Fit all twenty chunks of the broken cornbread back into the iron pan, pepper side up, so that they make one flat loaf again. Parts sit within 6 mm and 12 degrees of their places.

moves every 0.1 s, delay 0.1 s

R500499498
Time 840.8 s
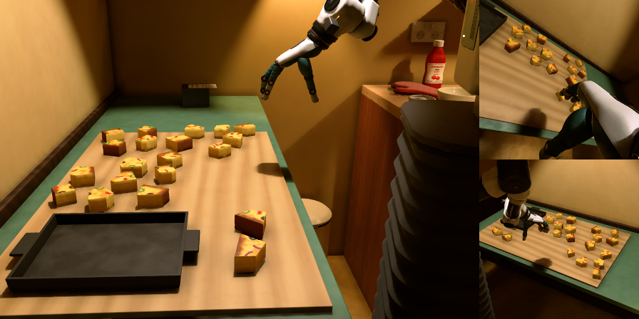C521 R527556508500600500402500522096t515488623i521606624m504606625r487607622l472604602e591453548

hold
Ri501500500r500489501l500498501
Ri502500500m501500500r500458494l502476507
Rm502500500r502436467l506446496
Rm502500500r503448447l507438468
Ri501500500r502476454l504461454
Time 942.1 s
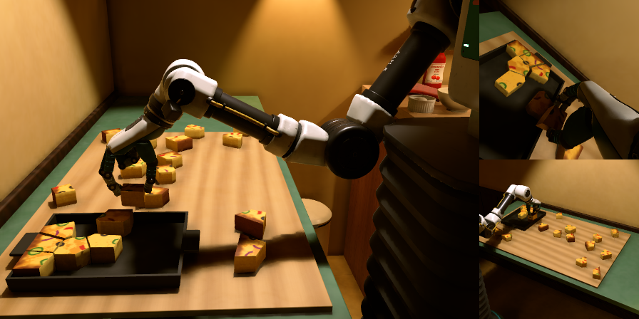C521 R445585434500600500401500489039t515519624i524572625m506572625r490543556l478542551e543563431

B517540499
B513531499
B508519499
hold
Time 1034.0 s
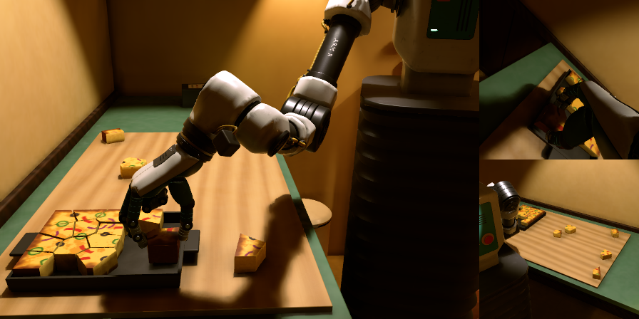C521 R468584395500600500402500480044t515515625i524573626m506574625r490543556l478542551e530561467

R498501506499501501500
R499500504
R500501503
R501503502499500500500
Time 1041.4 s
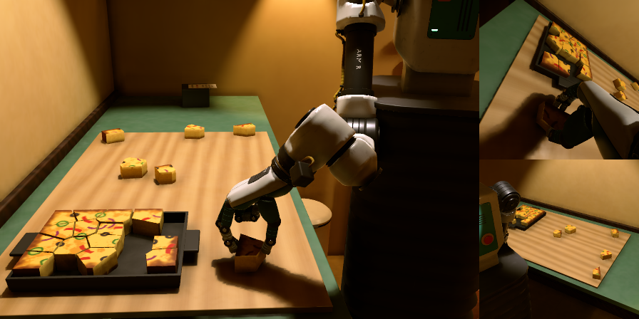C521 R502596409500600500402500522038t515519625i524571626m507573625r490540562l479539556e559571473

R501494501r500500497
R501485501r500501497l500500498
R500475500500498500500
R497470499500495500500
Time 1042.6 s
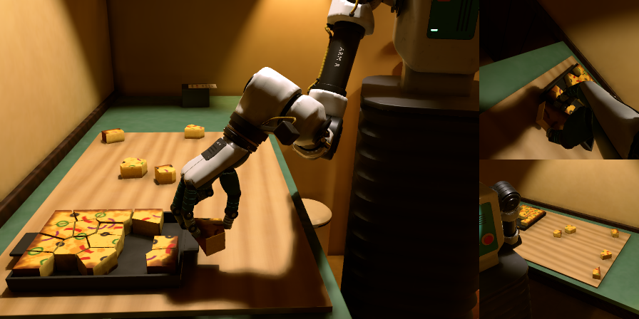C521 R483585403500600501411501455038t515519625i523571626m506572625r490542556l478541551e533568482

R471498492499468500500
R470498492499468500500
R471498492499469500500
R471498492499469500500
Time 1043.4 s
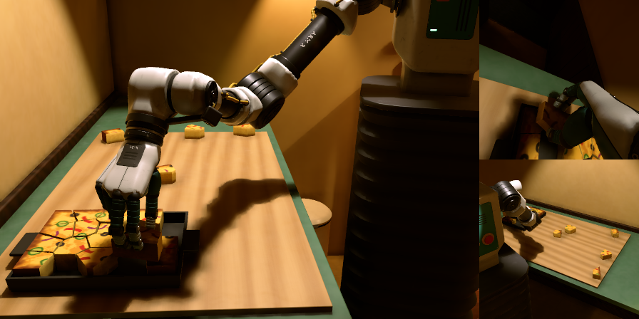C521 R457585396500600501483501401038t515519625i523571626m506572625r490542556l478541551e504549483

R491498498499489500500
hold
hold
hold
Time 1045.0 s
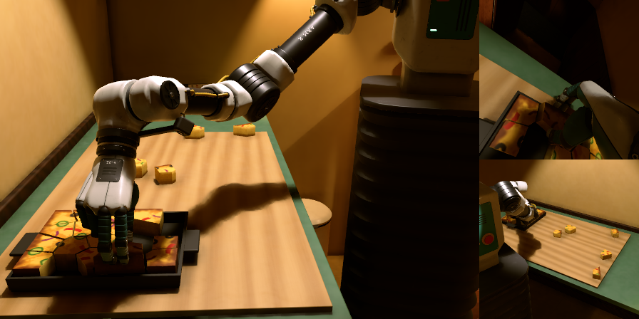C521 R453591395500600500498500400038t514518625i523570626m506572625r490543556l478542551e504548480

R501506500
R501505500
R502505501
R502503501
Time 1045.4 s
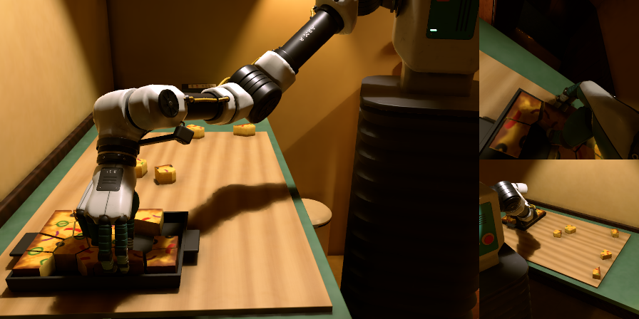C521 R453594395499600500497500400038t515518624i523570626m506572625r490543556l478542551e505548479

R502501500
R501499500
hold
hold
Rt500505500i500498500m500498500
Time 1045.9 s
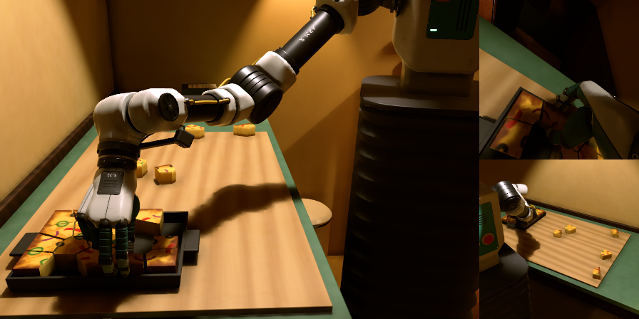C521 R453595395499600500497500400038t515518624i523570625m506572625r490543556l478542551e505548479

Rt499500500i500499500m500499500
Rt500498500i500502500m500502500
Rt500496500i500505500m500504500
Rt500491500i500514500m500512500r500499502l500499501
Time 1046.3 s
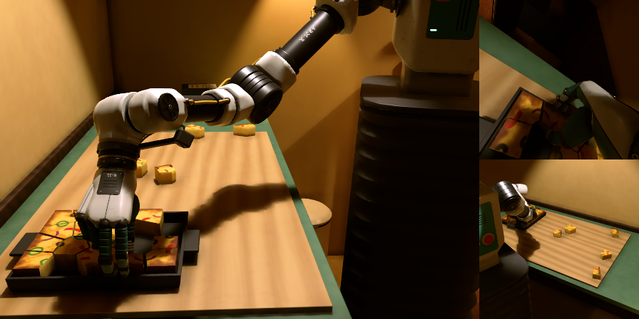C521 R453595395499600500497500400041t515516625i523571626m506573625r490543556l478542551e505548479

Rt500491500r500497503l501498505
Rt500496500r500498506l500499503
Rr500499504l501499506
R502494501l501499504
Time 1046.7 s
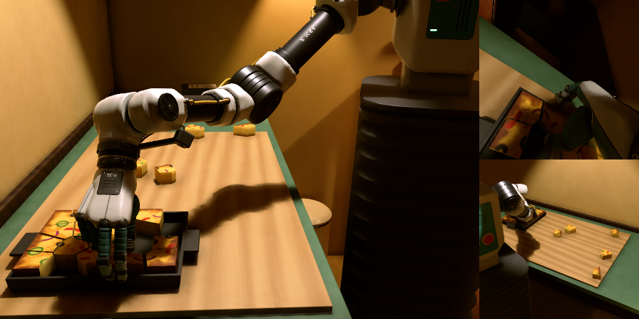C521 R453595395499600500498500400061t515508625i524584626m506584625r490540560l478540555e505548479

R502485501r500500502
R498477504500501500500t500501500r500500502l500500502
R493472509500503500500r500500502
R484477518500506500500r500500502l500500501
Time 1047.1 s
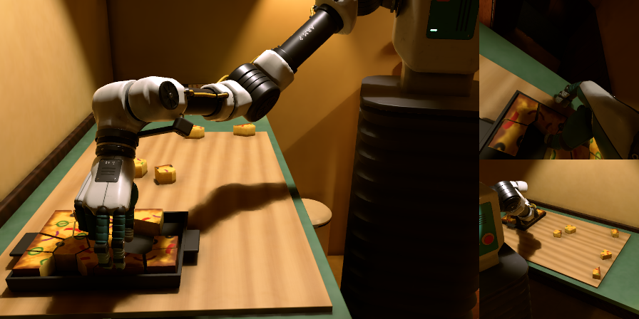C521 R452589396499600500496500400060t515509625i524584626m506584625r490540563l478539559e504547480

R473487529500510500500r500500502
R465495536500513499500r500500502
R463498539500514500500
R463498539499514500500
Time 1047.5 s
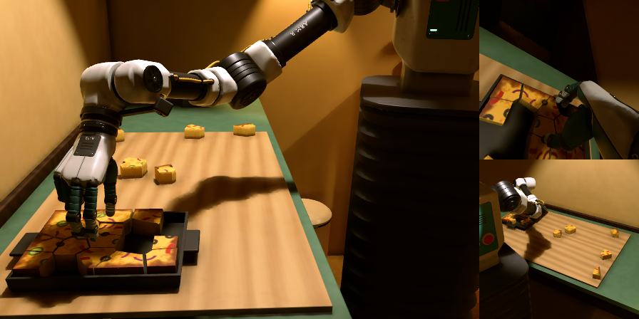C521 R440584408500600500481500402060t515509625i524584626m506584625r490540565l478539559e497543489

R464498538499514500500
R469498533500512500500
R479498523501509500500
R488498513500505501500
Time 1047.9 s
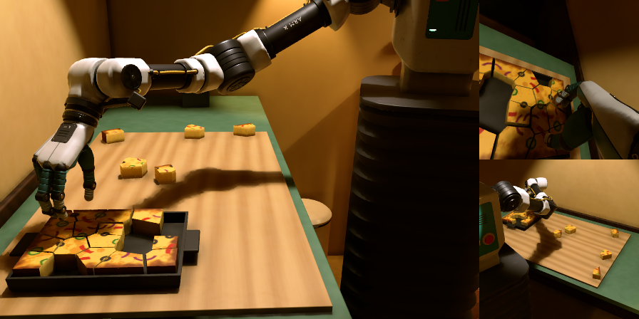C521 R424584424500600500462500408060t515509625i523584626m506584625r490540566l478539559e491536501

R496498506500502501500
hold
hold
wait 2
R502498500
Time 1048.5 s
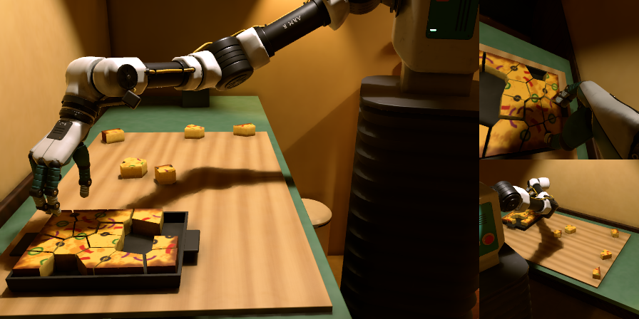C521 R423584425500600500460499408060t515509625i523584626m506584625r490540566l478539559e491536502

R503498500
hold
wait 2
B499499497
B495495488
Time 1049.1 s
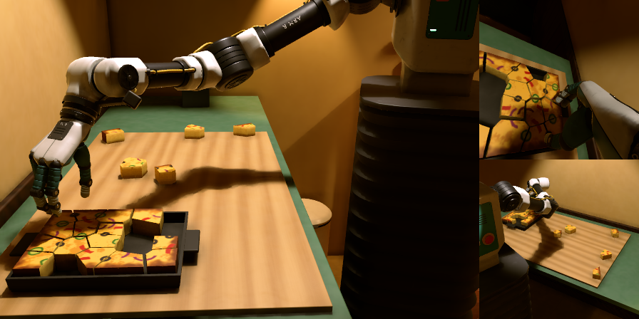C521 R423584425500600500460499408060t515509625i523584626m506584625r490540566l478539559e491536502

B490490475
B485485462
B480481451
B476478442
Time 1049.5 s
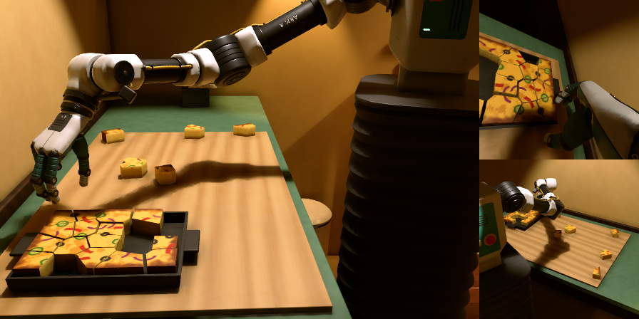C521 R416584442499600500454500411060t515509625i524584626m506584625r490540566l478539559e489536515

B473475436
B471474431
B470474430
B471474432
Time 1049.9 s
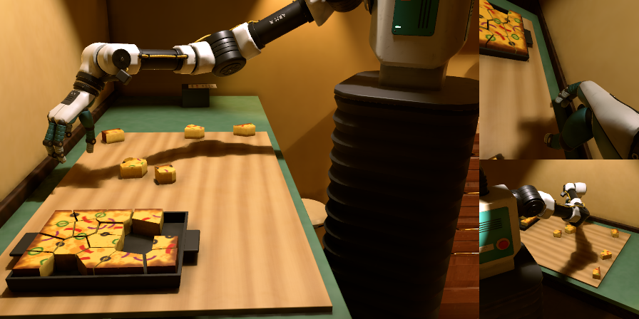C521 R402585500500600500436500423060t515509625i524584626m506584625r490540566l478539559e490536560

B474476437
R502498499 B477478443
B481482453
B485486463
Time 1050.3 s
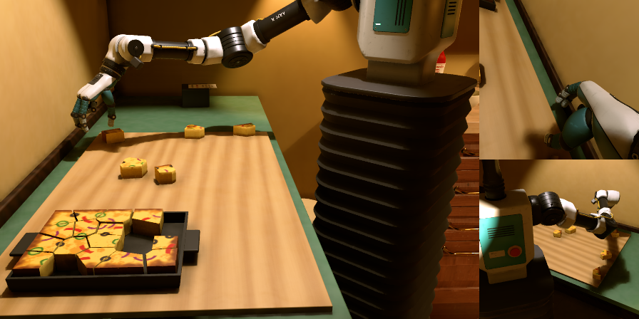C521 R400585546500600499425499434060t515509625i523584626m506584625r490540566l478539559e495536586

B490491476
B496496489
hold
hold
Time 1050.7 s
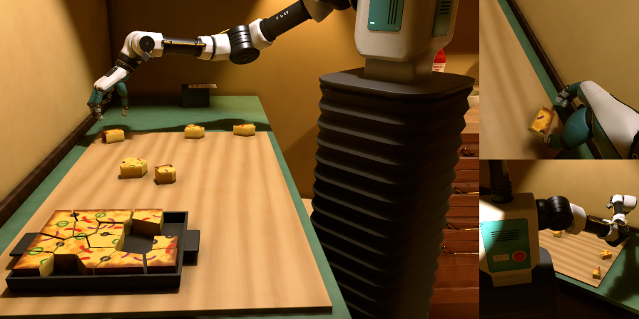C521 R402584568499600499420499441060t515509625i523584626m506584625r490540566l478539559e499536600

hold
hold
hold
hold
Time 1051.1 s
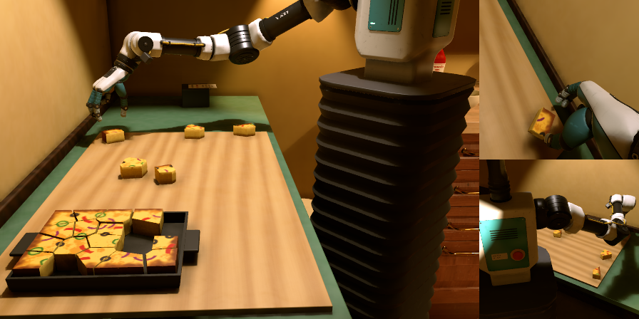C521 R402585567499600500420500441060t515509625i523584626m506584625r490540566l478539559e499536600

hold
hold
R501502498500501500500t500494500i500505500m500506500
R501508497
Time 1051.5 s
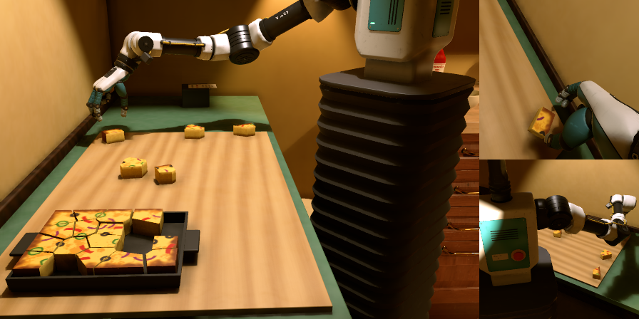C521 R402585567499600500420499441060t515509625i524585626m506584625r490540566l478539559e499536599

R501518498
R501524499501500500500
R502522500
R502514500
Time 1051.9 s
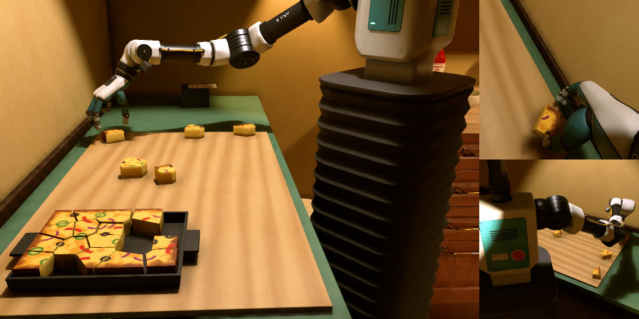C521 R401592567500600500419500441071t515504625i524589626m506590625r490540566l478539559e499539595

R502506500
hold
hold
hold
hold
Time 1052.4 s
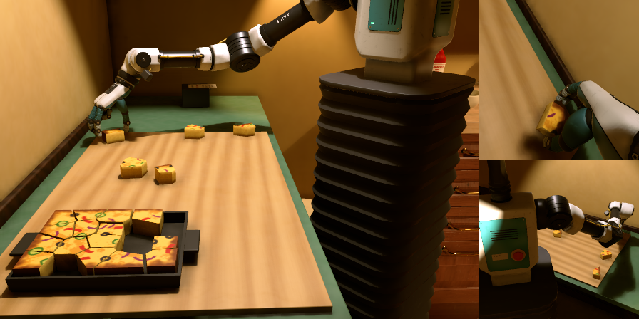C521 R401596567500600500419500441071t515504625i524589626m506590625r490540566l478539559e500541593

R501498500
R501498501
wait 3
Rt500503500i500496500m500495500
hold
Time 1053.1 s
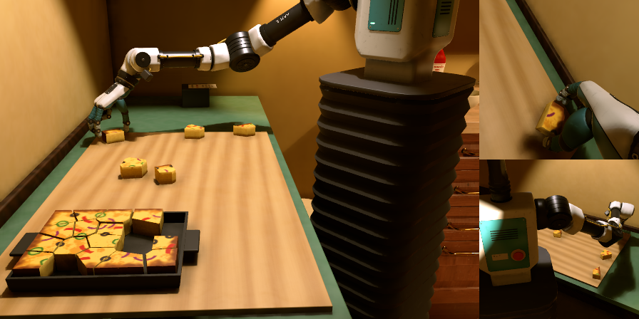C521 R401597567500600500419500441071t515504625i524589626m506590625r490540566l478539559e499541593

Rt500503500m500495500
Rt500503500i500496500m500495500
Rt500503500i500496500m500495500
Rt500503500i500496500m500495500
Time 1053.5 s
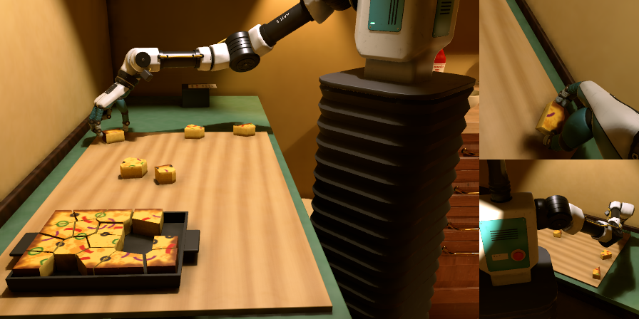C521 R401597567500600500419500441061t515507625i523584626m506583625r490540566l478539559e499541593

Rt500503500i500495500m500495500
Rt500503500m500495500
Rt500504500i500495500m500495500
Rt500499500i500495500m501500500
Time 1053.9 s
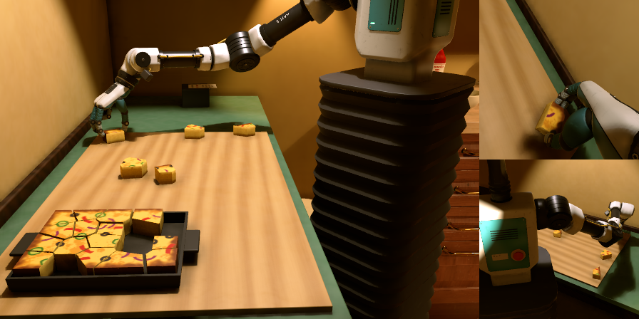C521 R401597567500600500419500441054t515509625i523579626m506578626r490540566l478539559e499541593

Rt500500499i500499500m500499500
Rt500505499i500499499m500497499r500500499
Rt501511499i500498499m500495498r500500497l501500497
Ri500497499m500496499
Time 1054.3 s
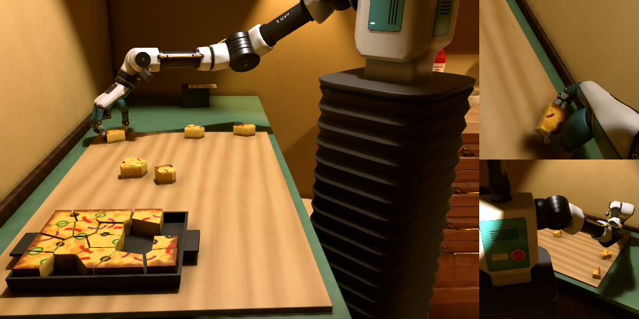C521 R401597567500600500419500441053t515510624i524578625m506577625r490540565l478539559e499541593

R502493499t500510500i500495500m500494499r500500497
R502485499r500500497l501501498
R503475498500502500500l501501498
R506468494499504500500r500500497l500500498
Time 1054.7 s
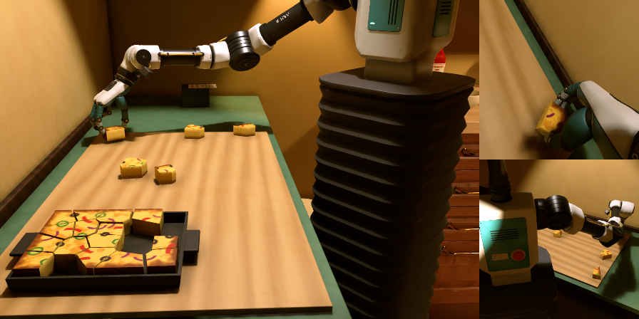C521 R401593567500600500419500442052t515510624i524577625m506577625r490540561l479540556e499540594

R512472484499508500500m500495499l500500498
R521483469500515500500r500501497l500500498
R529493457500521499500
R532498451500525500500r500501498l500501498
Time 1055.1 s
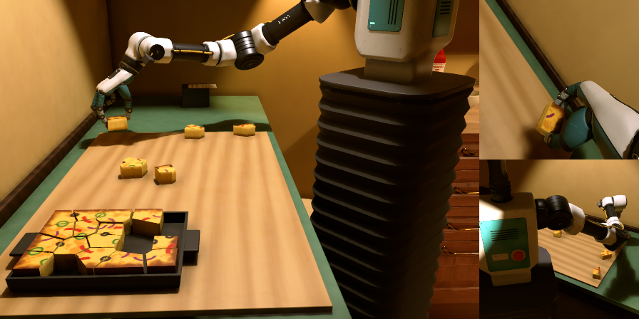C521 R408584558500600500410500456052t515510624i524577626m506577625r490541558l479540553e503540600

R532499449500526500500
R533498448500526500500
R532498448500526500500r500501499l500501499
R532499449500526499500
